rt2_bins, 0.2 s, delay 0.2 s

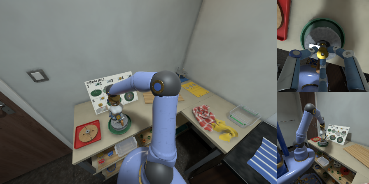R 448 60 102, -1 0 -100, -16 -99 0, 29, tips 0 -24 146, 20 11 146, -18 10 146. Base. Camera 16 113 682, 69 -35 -64, -45 -89 0

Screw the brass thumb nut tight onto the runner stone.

0 128 128 128 128 128 128 176 128 127 128 128 128 128 125 131 128 128 128 128
